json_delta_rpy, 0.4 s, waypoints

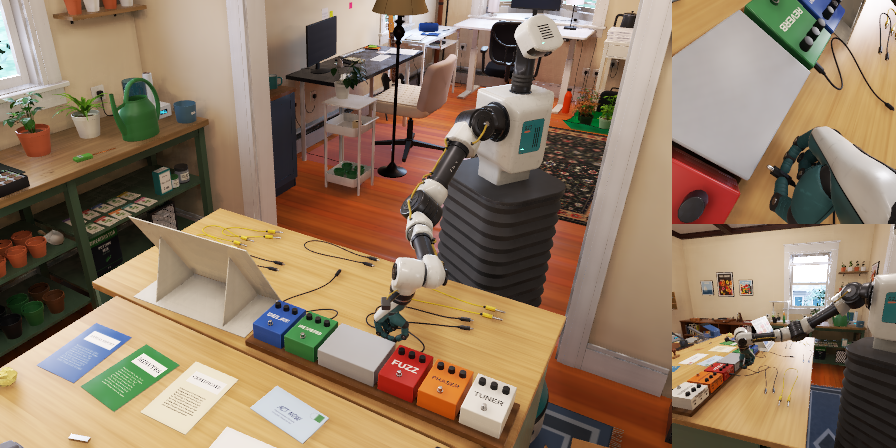R 357 -642 35, 33 25 -91, -78 -46 -41, 1, tips 19 34 106, 20 55 108, 7 45 63, -10 43 56, -22 42 51. Base. Camera 1379 -1299 1051, -80 37 -48, 42 91 0

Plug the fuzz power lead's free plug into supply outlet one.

{"arm": {"position": {"x": 3.8, "y": -5.5, "z": -2.3}, "rotation": {"roll": 0.1, "pitch": -0.3, "yaw": -1.8}, "grip": 0.00, "thumb": {"thumb_x": 0.7, "thumb_y": 7.2, "thumb_z": -3.2}, "index": {"index_x": 0.3, "index_y": -8.0, "index_z": -4.7}, "middle": {"middle_x": 0.0, "middle_y": -0.2, "middle_z": 0.7}, "ring": {"ring_x": -0.1, "ring_y": 0.3, "ring_z": -0.3}, "little": {"little_x": 0.4, "little_y": 0.0, "little_z": 0.0}}, "base": {"forward": 0.0, "left": 0.1, "turn_left": 0.0}}
